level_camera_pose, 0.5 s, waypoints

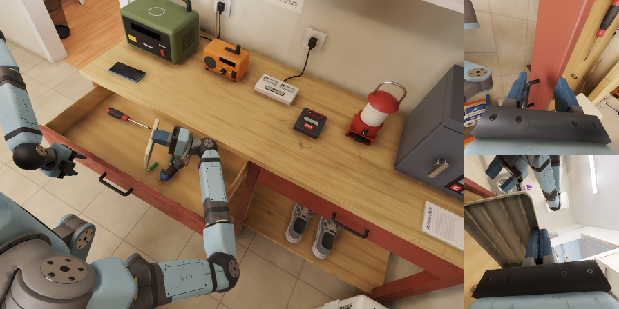R -184 743 575, -97 -21 8, 21 -98 -1, 2. L -449 826 504, 25 87 44, 42 -50 76, 50. Camera 948, 8 82 57, 100 -9 0
R454686394403479508521402499002 L388707376525587544542450576050

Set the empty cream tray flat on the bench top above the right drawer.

R445678391406535507466406503000 L388706376525587544542450576050
